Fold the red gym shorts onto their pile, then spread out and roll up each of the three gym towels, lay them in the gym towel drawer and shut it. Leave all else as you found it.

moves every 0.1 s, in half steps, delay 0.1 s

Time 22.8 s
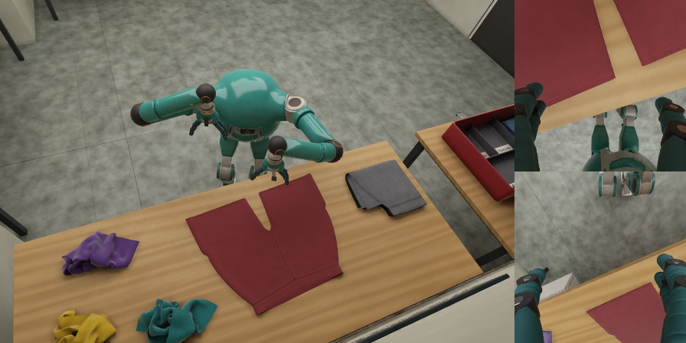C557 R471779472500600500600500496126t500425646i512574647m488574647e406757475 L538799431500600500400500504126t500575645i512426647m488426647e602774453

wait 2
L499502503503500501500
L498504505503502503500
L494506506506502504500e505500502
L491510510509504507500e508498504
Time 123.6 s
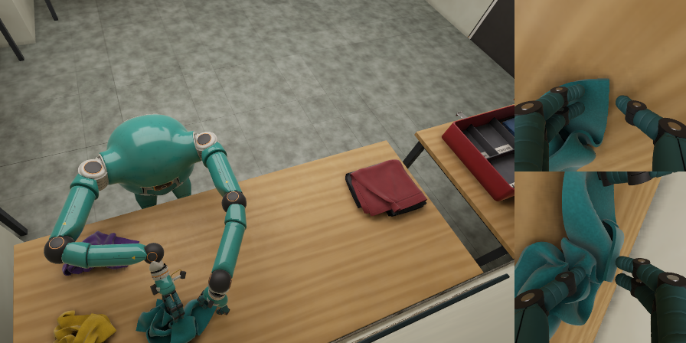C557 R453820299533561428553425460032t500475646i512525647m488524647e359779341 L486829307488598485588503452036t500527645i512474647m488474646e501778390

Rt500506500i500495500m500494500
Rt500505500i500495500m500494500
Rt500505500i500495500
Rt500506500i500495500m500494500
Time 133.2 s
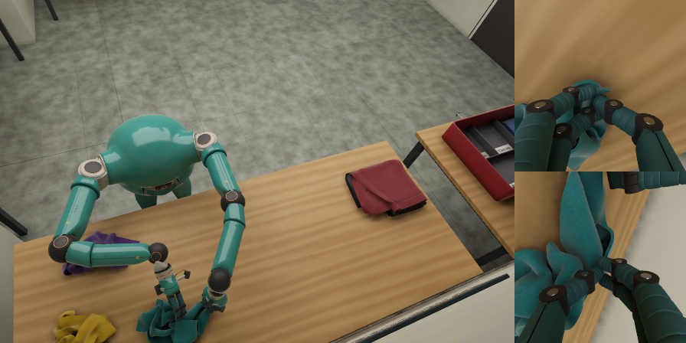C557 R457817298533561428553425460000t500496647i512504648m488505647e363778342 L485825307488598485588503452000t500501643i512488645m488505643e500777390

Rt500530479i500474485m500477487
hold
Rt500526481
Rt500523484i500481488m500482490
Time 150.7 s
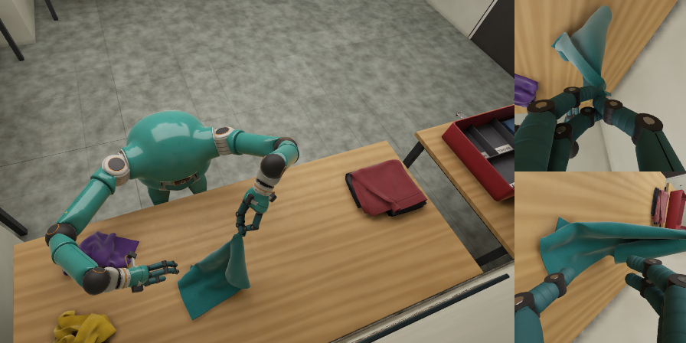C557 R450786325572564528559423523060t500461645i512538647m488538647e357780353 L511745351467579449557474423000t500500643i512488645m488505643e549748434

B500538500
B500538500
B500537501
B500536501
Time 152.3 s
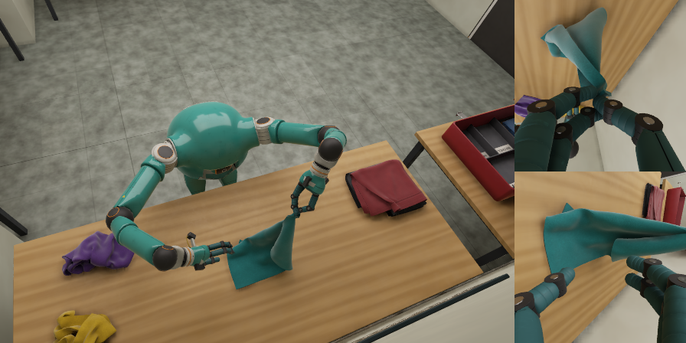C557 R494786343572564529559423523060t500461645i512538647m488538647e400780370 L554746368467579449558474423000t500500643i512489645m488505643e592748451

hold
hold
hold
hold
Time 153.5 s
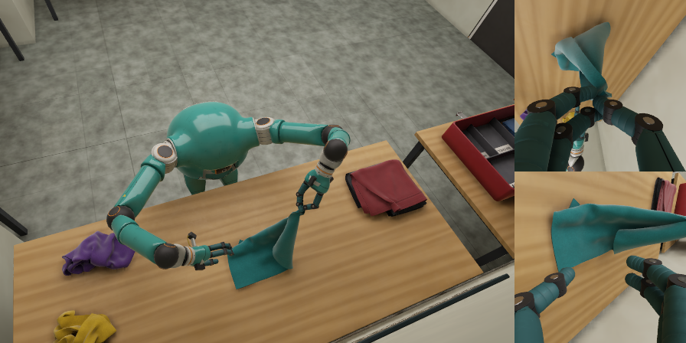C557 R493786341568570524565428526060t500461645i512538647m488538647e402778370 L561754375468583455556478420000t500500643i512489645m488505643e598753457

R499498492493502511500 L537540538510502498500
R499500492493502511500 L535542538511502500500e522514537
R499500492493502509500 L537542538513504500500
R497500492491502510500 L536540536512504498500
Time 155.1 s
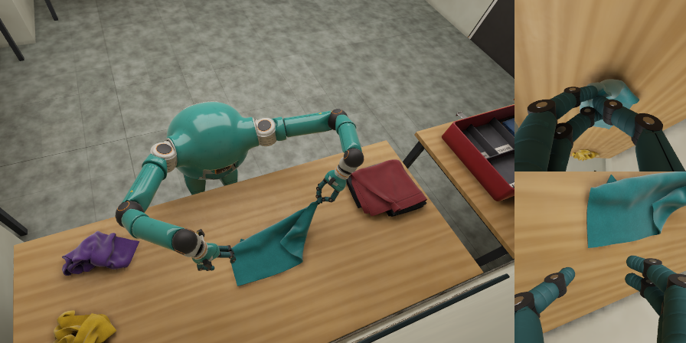C557 R492786335542591503585460534060t500461645i512538647m488538647e412768370 L592798409466590474558498419000t500500642i512489646m488505643e611769495

R505502496491502512500 L533560539503494501500
R505506496492502513500 L535560538501492502500t500479486
R504506494492500513500 L535560538500492500500
R504506492491500512500 L537562538500492500500
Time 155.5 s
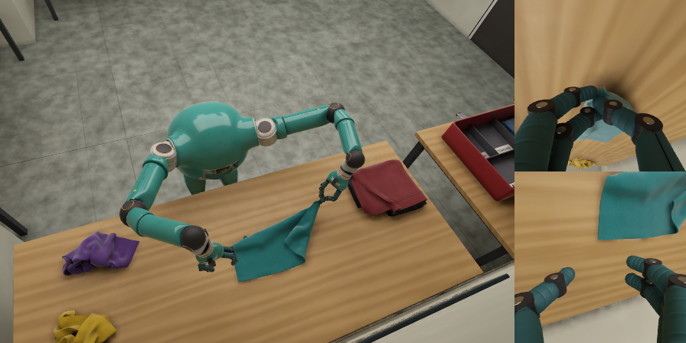C557 R493786334533594497589470536060t500461645i512538647m488538647e417766370 L599811417467591474562500421000t500500642i512489646m488505643e610769506

R504508494492502513500 L535560538500492500500e490504538
R504508494492502513500 L532554535500494500500
L518532521
L505512509t500481487
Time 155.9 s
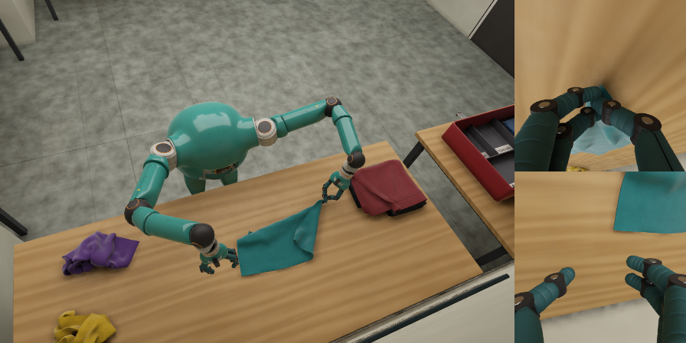C557 R494788332524597491591481537060t500461645i512538647m488538647e421764370 L607824425468590472566500425000t500497641i512494644m488506643e608769514

hold
L500500500
Lt500482487m500511492
L500500500500498500500
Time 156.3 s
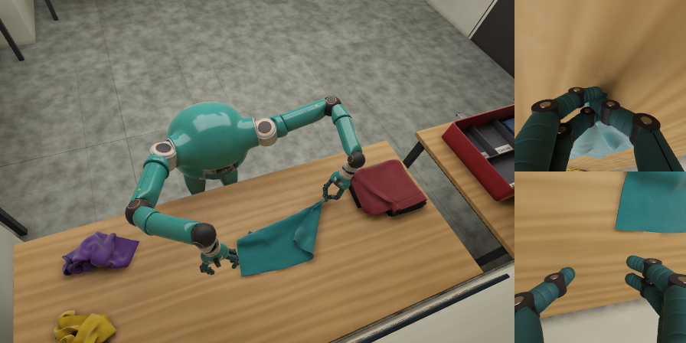C557 R494788332523597491591482537060t500461645i512538647m488538647e421764370 L607825426468591472566500425000t500496641i512494644m488506643e607769515

hold
L502498499t500484489i500513494m500510494
L504490501t500500497i500501498m500496500
L507478502501500497500t500526504i500481502m500475504
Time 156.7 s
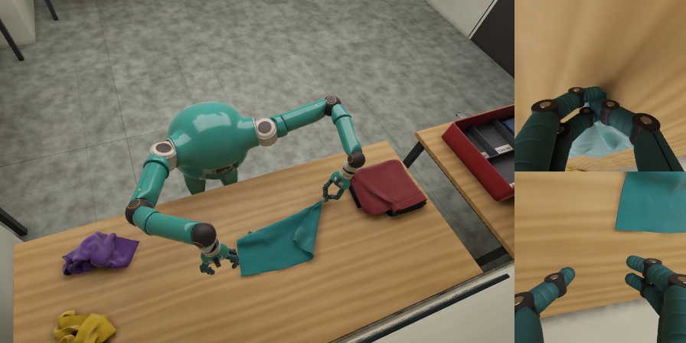C557 R494788332523597491591482537060t500461645i512538647m488538647e421764370 L608825426468591472567500425000t500496641i512494644m488505642e607769515

L507462502504502494500t500539505i500472503m500462505
L504450501506506494500
L502446499506508494500t500526503i500483501m500471503
L502446499507508491500
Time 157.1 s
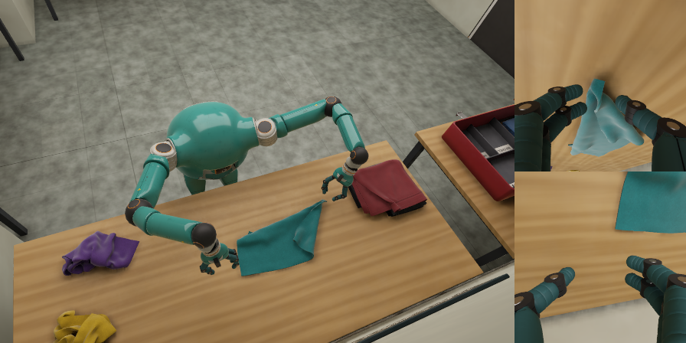C557 R494788332523597491591482537060t500461645i512538647m488538647e421764370 L609816427471592475564500424042t500531646i512469647m488473647e608769514

L502446499507508491500
L501446496505508492500
L498446488501506491500
L493444479497506492500
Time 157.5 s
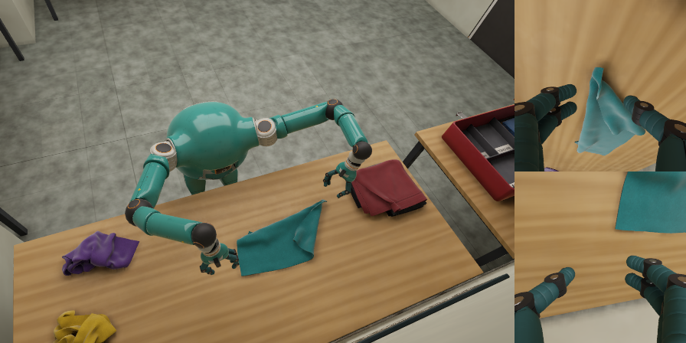C557 R494788332523597491591482537060t500461645i512538647m488538647e421764370 L609804426476595481560499420055t500537646i512464646m488464646e609768509

L490442478495506493500
L489444476495506491500
L489444476495506491500
L490444478493506492500
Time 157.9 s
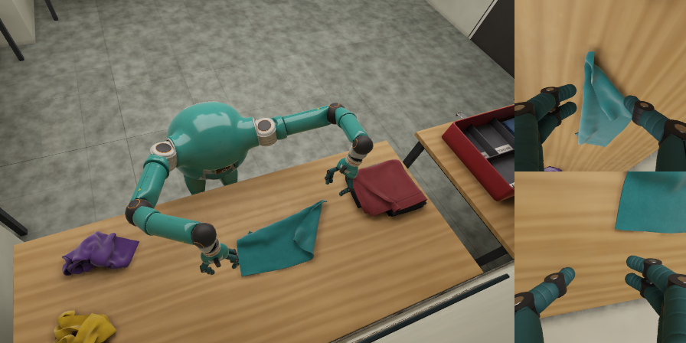C557 R494788332523597491591482537060t500461645i512538647m488538647e421764370 L607792421481596478556492418055t500537646i512464646m488464646e610768502

L490444478493506492500
L491450480495504493500
L493472488
hold
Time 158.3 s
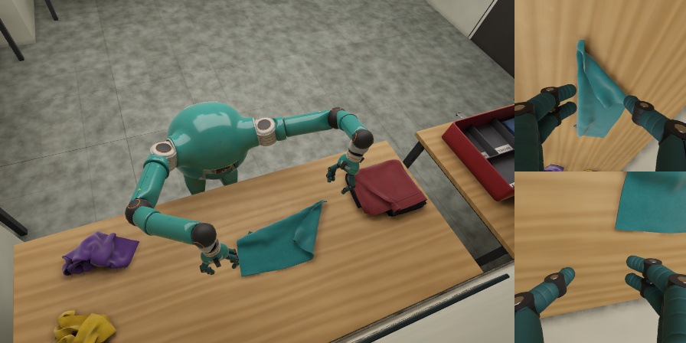C557 R494788332523597491591482537060t500461645i512538647m488538647e421764370 L605781417485596475552486416055t500537646i512464646m488464646e611766494

hold
R513514508501502504500t500502500i500498500m500498500e509496501 L473502497502492499500
R526530514503504508500t500503500 L445500490504484501500
R531536516503504509500t500511499i500492499m500492499 L434498488506482500500
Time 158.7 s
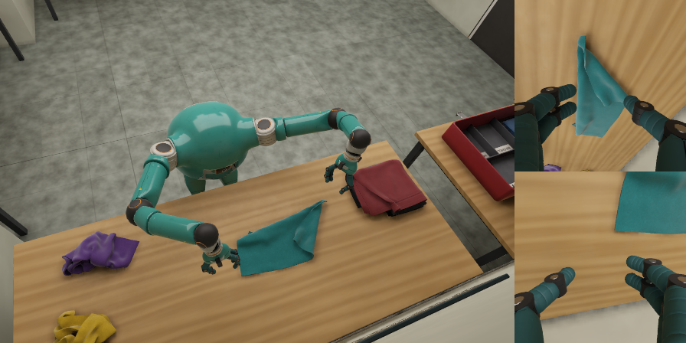C557 R495790333521597491592484536058t500462645i512538647m488537647e422764370 L601781416486596476556487418055t500537646i512464646m488464646e611766493

R531536514503504509500t500504500i500497500m500497500 L435500490506482500500e497488474
R531534514503504508500t500499500i500499500m500501500 L435500490506482500500e495486474
R531534516503504508500i500502500m500503500 L433498490506482500500
R534534518503506508500m500502500 L433498490506482500500
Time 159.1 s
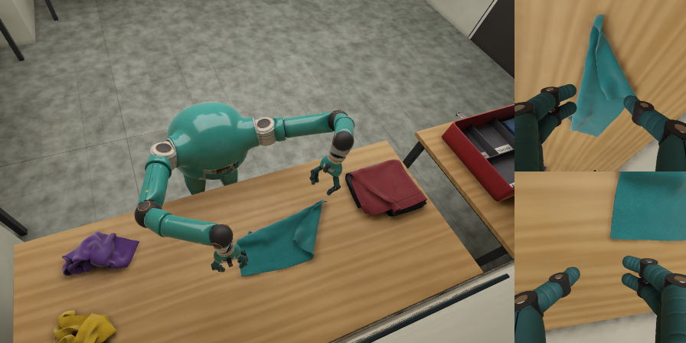C557 R502798337514599493594489533051t500466645i512534647m488534646e429766369 L587780414490597479567490426055t500537646i512464646m488464646e610764488

R533534516505506507500i500501500 L435500490507482502500
R531534516505504509500 L435500490507482502500
R529534515503504509500 L435500491506482500500
R526538514503504508500 L433506497506480500500
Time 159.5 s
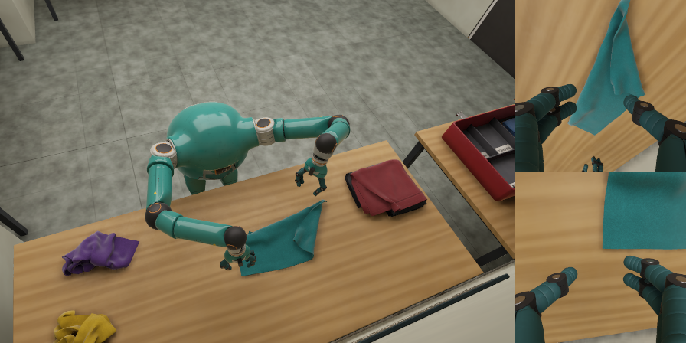C557 R509806340508600496596494529054t500464645i512535646m488535646e437768369 L573780412493598482576494436055t500537646i512464646m488464646e609762479

R522542513502504506500 L433512503509478501500
R519542512504504505500e520512501 L434516505509478501500
R521542512504502505500 L432516505509478501500
R521540512502502506500 L432516507509476501500e480480463
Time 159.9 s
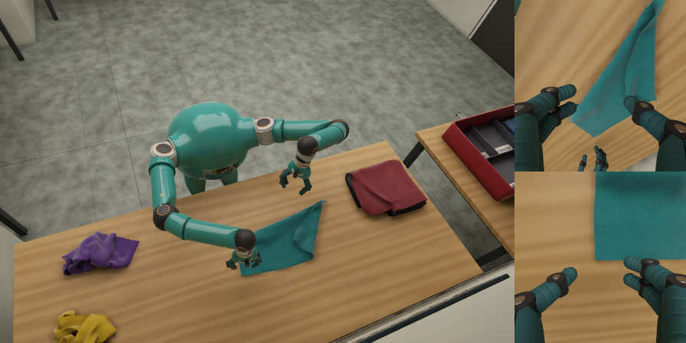C557 R514814343503600498597498526054t500464645i512535646m488535646e443771370 L558783412496599487586497449055t500537646i512464646m488464646e606759470

R519546510501504504500 L434518507509476501500
R511558507501502502500 L440528505505478502500
R503568501 L450536503503480501500
R500546500 L471526502500486500500
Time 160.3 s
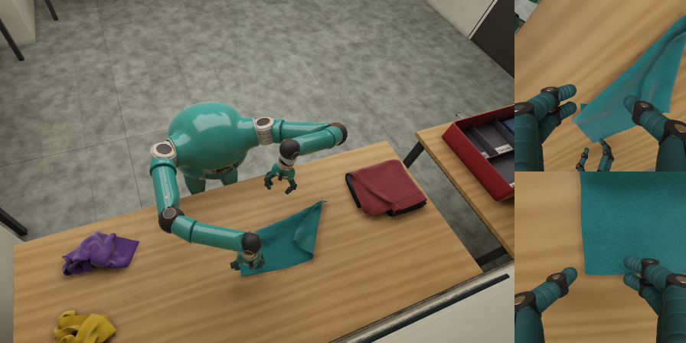C557 R517826345500600499597500524054t500464645i512535646m488535646e447776370 L544788414497600492593500464055t500537646i512464646m488464646e602756462

R500516500 L490510502
hold
hold
hold
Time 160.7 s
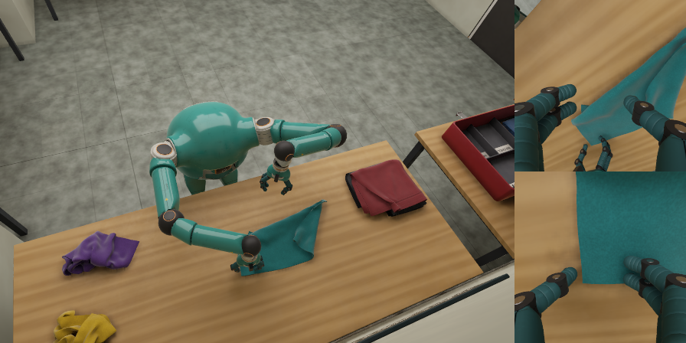C557 R517830345500600499597500524054t500464645i512535646m488535646e446779369 L542790414498600491595499468055t500537646i512464646m488464646e601756460

hold
L499498498
hold
R499500498
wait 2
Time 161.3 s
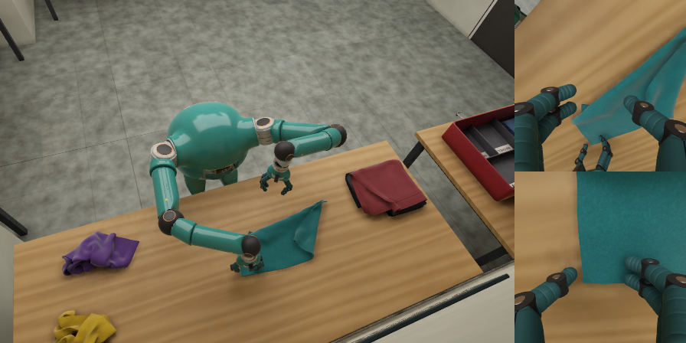C557 R517830344500600499597500524054t500464645i512535646m488535646e446779369 L542790414498600491595500468055t500537646i512464646m488464646e601756460

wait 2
R500504500
R500506500
R500508500
R500508500
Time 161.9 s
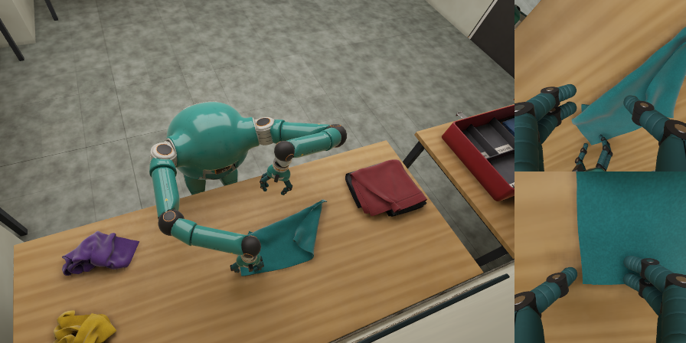C557 R517831344500600499597500524054t500464645i512535646m488535646e446780369 L542790414498600491595499468055t500537646i512464646m488464646e601756460

R500506500
R500506500
R500508500
hold
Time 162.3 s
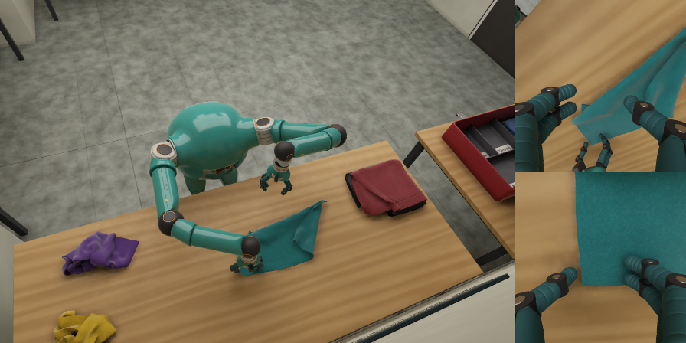C557 R517832344500600499597500524054t500464645i512535646m488535646e446780369 L542790414498600491595499468055t500537646i512464646m488464646e601756460

hold
Rt500504500i500496500m500496500
R498506501501500502500t500505500
Ri500496500m500495500
Rt500505500i500496500
Rt500505500i500496500m500496500
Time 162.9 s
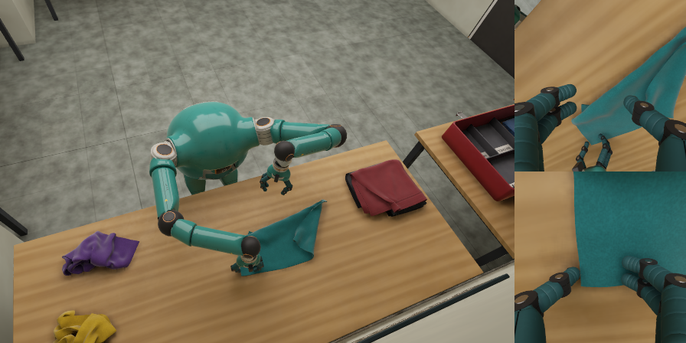C557 R517832345501600499597499524047t500468645i512533646m488532646e446781369 L542790414498600491595499468055t500537646i512464646m488464646e601756460

Rt500505500i500496500m500496500
R497508499t500505500i500496500m500496500
Rt500505500i500496500m500496500
Rt500505500m500496500
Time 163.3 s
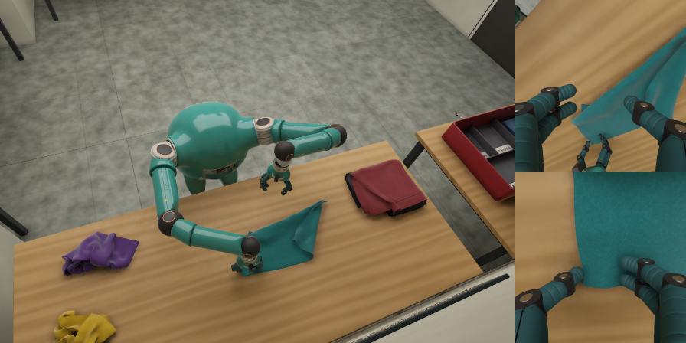C557 R517832345501600499597499524039t500473645i512530646m488530646e446781369 L542790414498600491595499468055t500537646i512464646m488464646e601756460

Rt500505500i500501500m500496500
Rt500504500m500496500
Rt500504500m500501500
R497506499t500504500i500501501
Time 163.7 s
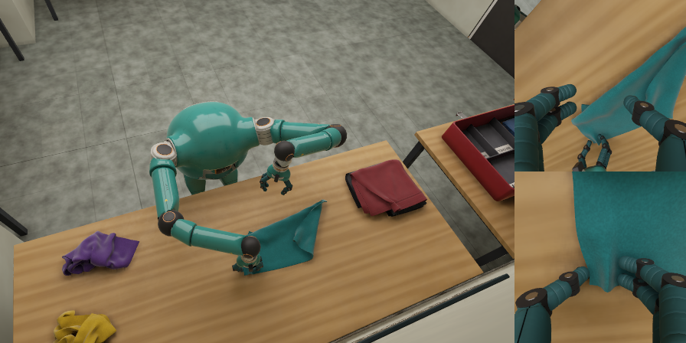C557 R517832345501600499597499524031t500480645i512530646m488527646e446781369 L542790414498600491595499468055t500537646i512464646m488464646e601756460

Rt500504500i500501501
Rt500504500
Rt500504500
Rt500504500
Rt500504500
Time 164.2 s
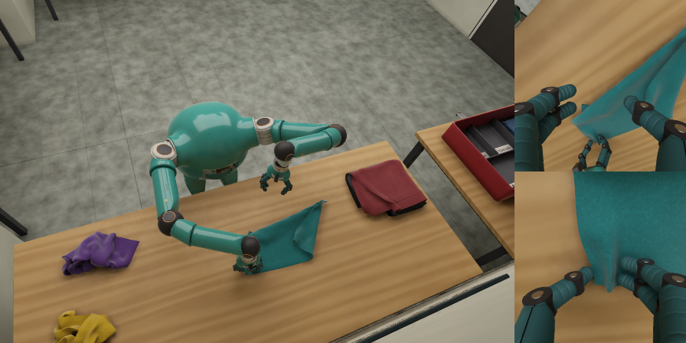C557 R517832345501600499597499524027t500485645i512530646m488528646e446781369 L542790414498600491595499468055t500537646i512464646m488464646e601756460

Rt500504500
Rt500504500
Rt500504500
Rt500504500
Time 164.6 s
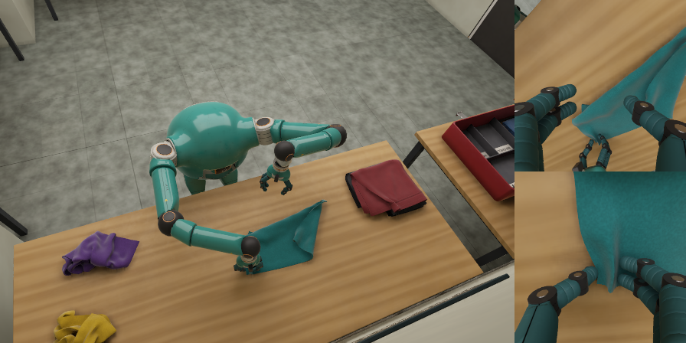C557 R517832345501600499597499524022t500489645i512530646m488528646e446781369 L542790414498600491595499468055t500537646i512464646m488464646e601756460

Rt500504500
Rt500505500
Rt500505500
Rt500505500
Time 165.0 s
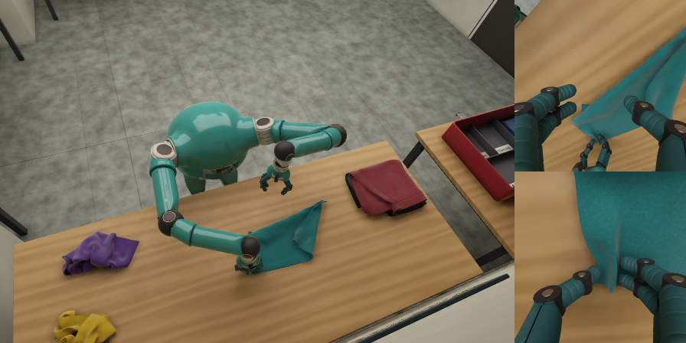C557 R517832345501600499597499524018t500494645i512530646m488528646e446781369 L542790414498600491595499468055t500537646i512464646m488464646e601756460

Rt500507496i500494499m500494499
Rt500517490i500484497m500485497
R497506499t500524482i500476493m500476493
Rt500520486i500479494
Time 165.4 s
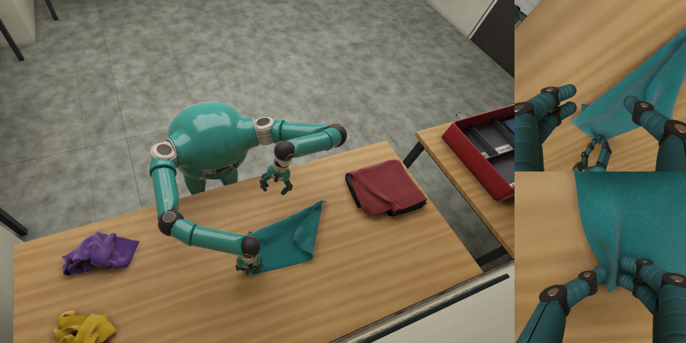C557 R517832345501600499597499524006t500502642i512526645m488524645e446781369 L542790414498600491595499468055t500537646i512464646m488464646e601756460

Rt500519487m500480494
Ri500483495
hold
Rt500520486m500480493
R500494500i500483494
R498474501498502501500
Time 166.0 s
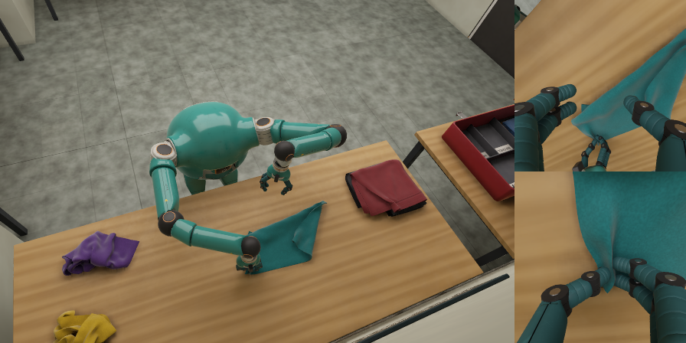C557 R517832345501600499597500524000t500504642i512521645m488522645e446781369 L542790414498600491595499468055t500537646i512464646m488464646e601756460

R496458501496504499500
R496450501
R498450501498504501500
R500450500496504499500
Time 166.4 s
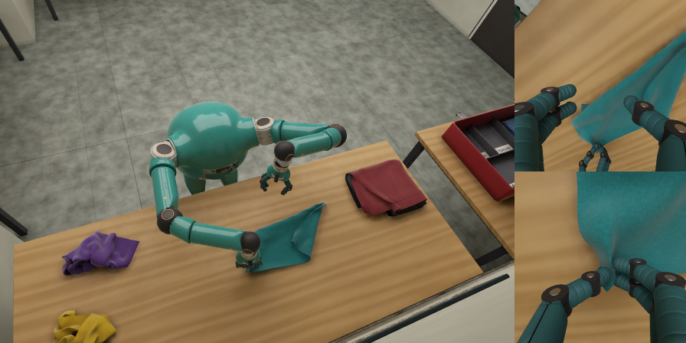C557 R516823345501600497597500522000t500504642i512521645m488522645e445777369 L542790414498600491595499468055t500537646i512464646m488464646e601756460

R500452500496504499500
R499456496494506496500
R497460492495508491500
R497462492495508491500
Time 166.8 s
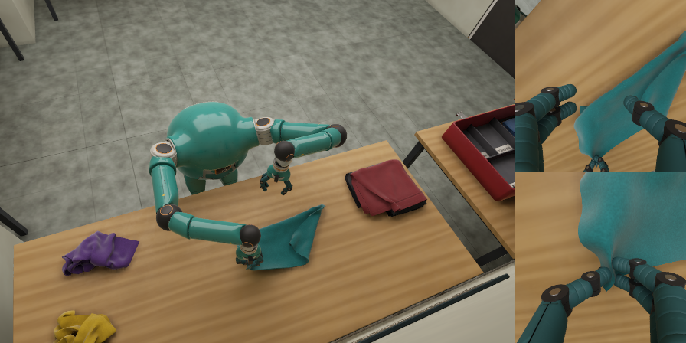C557 R516813344503600493598498518000t500504642i512521645m488522645e445772370 L542790414498600491595499468055t500537646i512464646m488464646e601756460

R499464492493508492500e486478503
R499464492493508492500e484478504
R498464488493508492500e486482503
R498466477493512492500e491486503
